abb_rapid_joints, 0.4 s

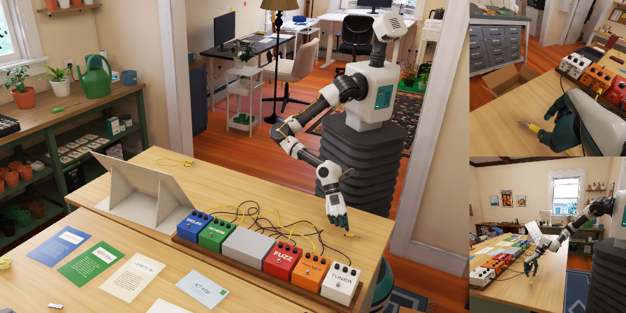R joints -26 52 117 21 -45 71, 389 -391 55, 20 32 -93, 85 -52 0, 9, tips 15 30 124, 15 64 126, 6 43 74, -10 40 66, -22 39 60. Torso joints 430. Base. Camera 1371 -1292 1051, -81 35 -48, 39 92 0
MoveAbsJ [-25.9,51.6,116.6,20.8,-45.2,71.3], vmax, fine, tool0;
g_MoveTo 8.8;
Set_thumb [14.9,29.8,124.5];
Set_index [15.0,64.0,125.9];
Set_middle [6.3,43.2,74.1];
Set_ring [-10.1,40.4,65.8];
Set_little [-21.5,38.7,59.7];
Set_torso [430.0];
Set_base [0.0,0.0,0.0];

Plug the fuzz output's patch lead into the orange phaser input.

MoveAbsJ [-25.2,50.9,116.7,20.9,-45.9,70.7], vmax, fine, tool0;
g_MoveTo 9.2;
Set_thumb [15.2,29.4,125.0];
Set_index [14.7,63.8,125.8];
Set_middle [6.1,43.4,73.6];
Set_ring [-10.2,40.4,65.3];
Set_little [-21.3,38.7,59.7];
Set_base [-0.1,-0.1,0.0];
